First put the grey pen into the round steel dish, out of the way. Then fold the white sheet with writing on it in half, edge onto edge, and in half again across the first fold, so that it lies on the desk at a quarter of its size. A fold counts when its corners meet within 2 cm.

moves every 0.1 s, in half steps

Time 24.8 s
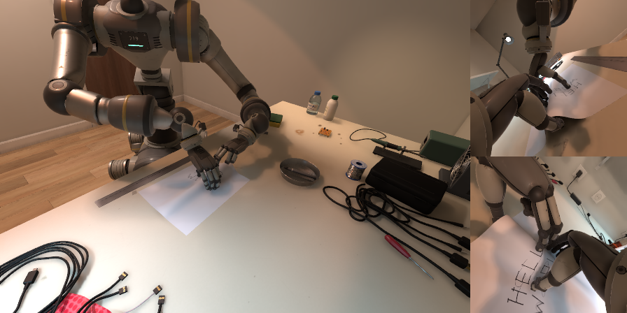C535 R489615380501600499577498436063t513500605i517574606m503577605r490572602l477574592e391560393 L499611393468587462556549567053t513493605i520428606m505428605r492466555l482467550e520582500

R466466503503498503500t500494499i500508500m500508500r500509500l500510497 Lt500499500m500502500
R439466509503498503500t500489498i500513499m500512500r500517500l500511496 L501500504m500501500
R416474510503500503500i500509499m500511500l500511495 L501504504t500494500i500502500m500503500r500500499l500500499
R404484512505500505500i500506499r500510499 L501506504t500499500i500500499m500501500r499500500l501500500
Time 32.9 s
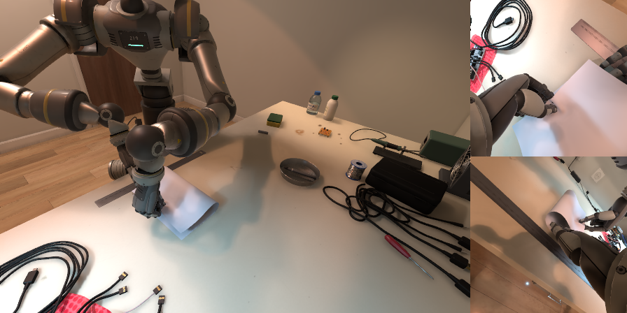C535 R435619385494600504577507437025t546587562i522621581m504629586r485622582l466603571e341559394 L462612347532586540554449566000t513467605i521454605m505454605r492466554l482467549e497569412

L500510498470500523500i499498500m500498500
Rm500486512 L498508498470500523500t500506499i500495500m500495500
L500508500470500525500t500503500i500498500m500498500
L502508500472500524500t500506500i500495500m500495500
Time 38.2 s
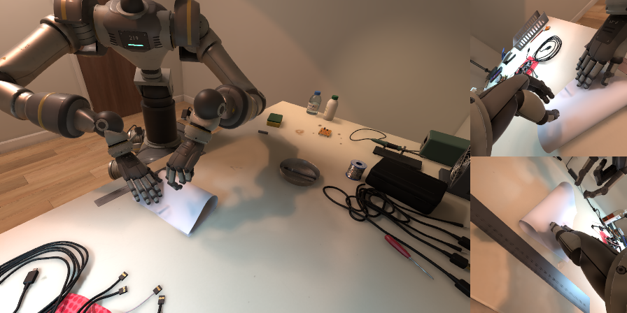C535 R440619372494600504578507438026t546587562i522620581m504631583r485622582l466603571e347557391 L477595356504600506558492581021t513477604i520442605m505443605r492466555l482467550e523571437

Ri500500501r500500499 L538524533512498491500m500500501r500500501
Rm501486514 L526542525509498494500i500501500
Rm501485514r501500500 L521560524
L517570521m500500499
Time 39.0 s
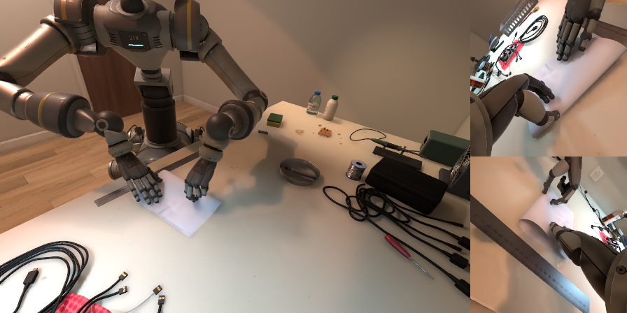C535 R440619372495600504578507438025t546587562i522620582m504630585r486622582l466603571e347557391 L484613364507599511557487581022t513478604i520444605m505443605r492466556l482467550e526574447

hold
Rm501484515
L503492497500510498500
L510480498500522500500
L524474497500528500500
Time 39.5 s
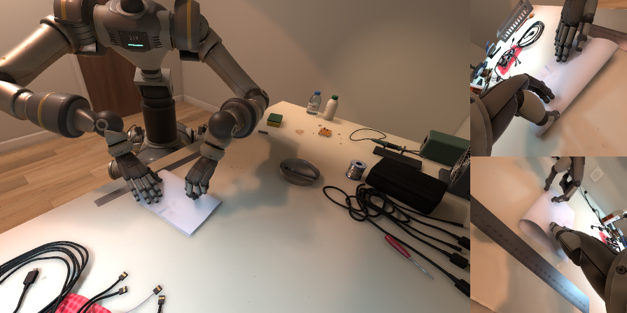C535 R440619372495600504578506438025t546587562i522620582m504629585r486622582l466603571e347557391 L486611363509599510565487575022t513478604i520444605m505443605r492466556l482467550e527573447

Rm500484514 L541478493500530500500
L551488491502532500500
L558496492502532500500
Rm500484514 L552502493500530500500
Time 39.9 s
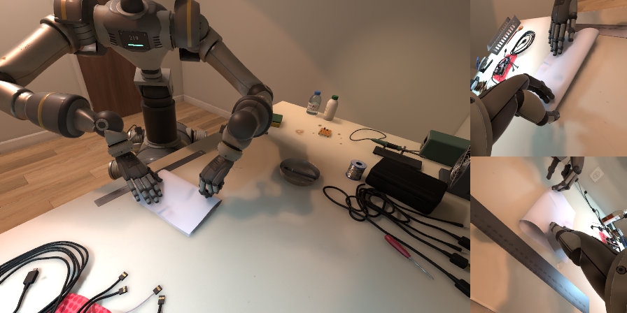C535 R440619372495600504578506438025t546587562i522620582m504629585r486622582l466603571e347557391 L497608362511599508581486558022t513478604i520444605m505443605r492466556l482467550e530568445

L541504493500530500500
Rm500483514 L526522499500522500500
L513542503
L503544505
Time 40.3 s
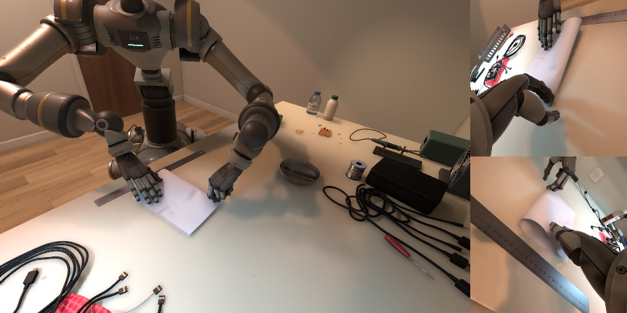C535 R440619372495600504578506438025t546587562i522620582m503629585r486622582l466603571e347557391 L502614362512599507587486547022t513478604i520444605m505443605r492466556l482467550e530568444

Rm501483515 L500522502
L497492505
Rm500484514 L491468508m500499501
L465464520
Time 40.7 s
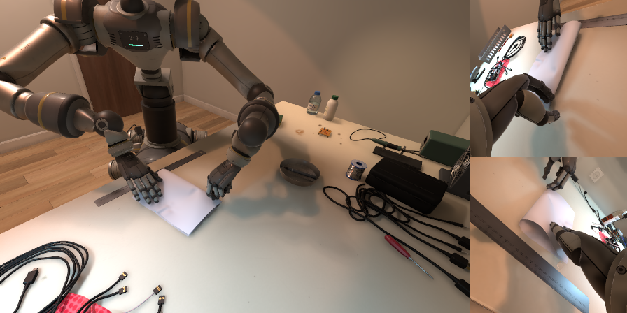C535 R440619372495600504578506438024t546587562i522620582m504628586r486622582l466603571e346557391 L500610363512599506587486547022t513478604i520444605m505443605r492466556l482467550e530568445

L435484538
L442516537
L475538516
L494536501
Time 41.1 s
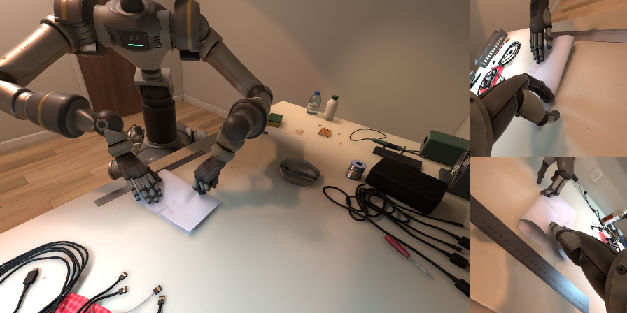C535 R440619372495600504578506438024t546587562i522620582m503628586r486622582l466603571e347557391 L491614369512599507587486547022t513478604i520444605m505443605r492466556l482467550e530570448

Rm501485514 L500520498
L496492499
L488464501i500498501
L467458507
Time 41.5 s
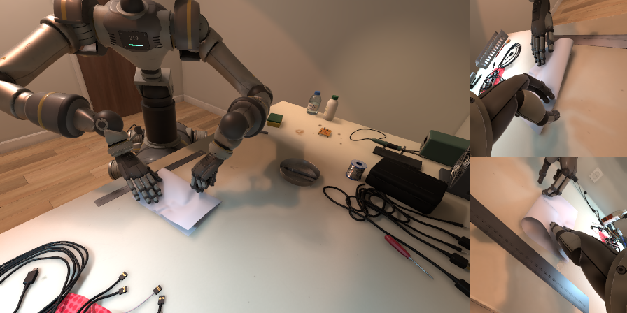C535 R440618372495600503578506438024t546587562i522620582m504628586r486622582l466603571e346557391 L488610369512599506587486547022t513478604i520443605m505443605r492466556l482467550e530570448

Rm501486513 L447476519
Rm500486513 L432494529
L431498531
L452510525i500501500
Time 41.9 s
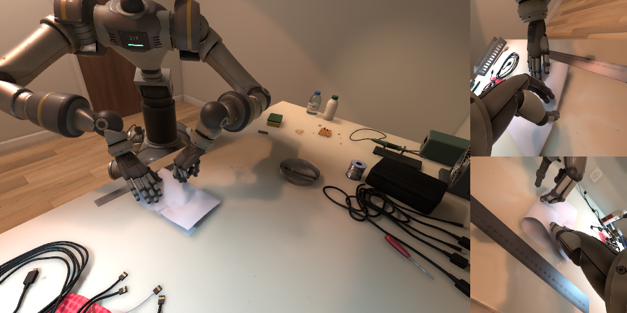C535 R440619372495600503578506438024t546587562i522620582m504629586r486622582l466603571e346557391 L474608376512599507587486547022t513478604i520443606m505443605r492466556l482467550e529572448

L483526516
L504536511
L511534512
Rm500486512 L508524509
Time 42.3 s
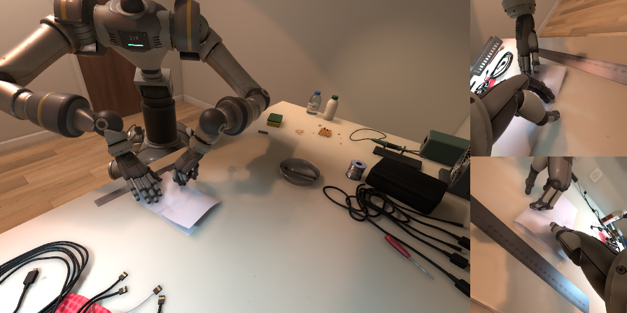C535 R440619372495600503578506438024t546587562i522620582m504629586r486622582l466603571e346557391 L475614378512599507587486547022t513478604i520444606m505443605r492466556l482467550e529573451

L505516503
Lm500501500
Rm500485512
Li500499500
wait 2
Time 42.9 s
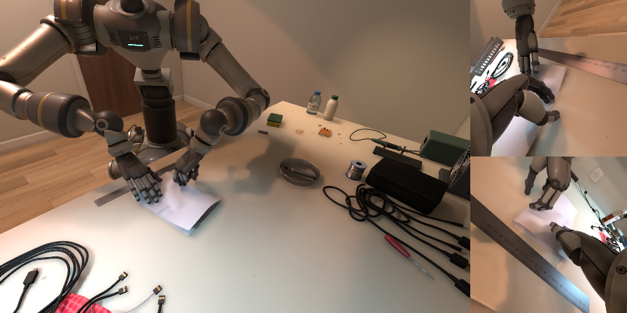C535 R440619372495600504578506438025t546587562i522620582m504629585r486622582l466603571e347557391 L475614378511599506587487548022t513478604i520444605m505443605r492466556l482467550e529574452

L498494502
Rm500485514 L489468506
Rm500486513 L471462510
Rm500485514 L457480517
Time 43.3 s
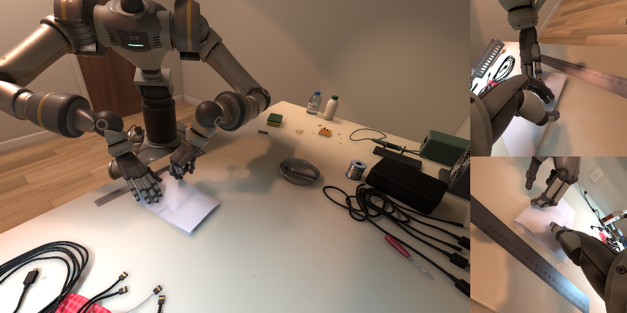C535 R440619372495600504578506438025t546587562i522620582m504629585r486622582l466603571e346557391 L471609380512599506587486547022t513478604i520443605m505444605r492466556l482467550e529573451

L448498523
L446502526
L464518524
Rm501486513 L489540517
